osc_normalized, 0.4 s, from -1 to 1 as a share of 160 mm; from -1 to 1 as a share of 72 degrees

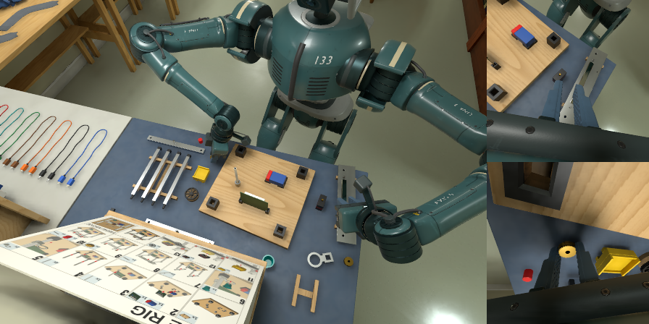R 365 -179 19, 22 -27 -94, 78 63 0, 23. L 371 272 185, -50 -40 -77, -63 78 0, 17. Base. Camera 697 226 805, -40 -33 -86, -55 83 -6

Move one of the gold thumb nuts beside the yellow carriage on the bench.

[0.003, 0.000, -0.007, -0.002, -0.003, 0.000, 0.40, 0.000, 0.000, 0.000, 0.000, 0.000, 0.000, 0.69, 0.000, 0.000, 0.000]
